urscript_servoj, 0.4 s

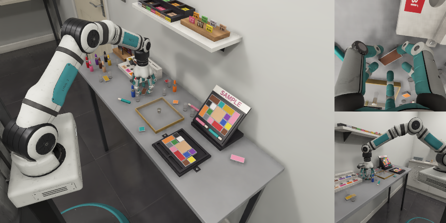R joints -44 49 75 -1 59 75, 523 445 28, -2 -4 -100, 86 -51 0, 57, tips 0 -36 147, 34 -11 146, 21 29 146, -22 31 146, -35 -12 147. Torso joints 662. Base. Camera 278 -606 826, 25 70 -67, 94 -34 0
servoj([-0.7681, 0.8509, 1.3057, -0.0114, 1.0251, 1.3136])
rq_move(163)
set_thumb([0.000, -0.036, 0.147])
set_index([0.034, -0.011, 0.146])
set_middle([0.021, 0.029, 0.146])
set_ring([-0.022, 0.031, 0.146])
set_little([-0.035, -0.012, 0.147])
set_torso([0.662])
set_base([0.000, 0.000, 0.0000])

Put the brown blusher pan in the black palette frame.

servoj([-0.7677, 0.8629, 1.3071, -0.0113, 1.0108, 1.3131])
rq_move(180)
set_thumb([0.000, -0.030, 0.146])
set_index([0.030, -0.009, 0.146])
set_middle([0.018, 0.025, 0.147])
set_ring([-0.019, 0.026, 0.147])
set_little([-0.029, -0.009, 0.147])
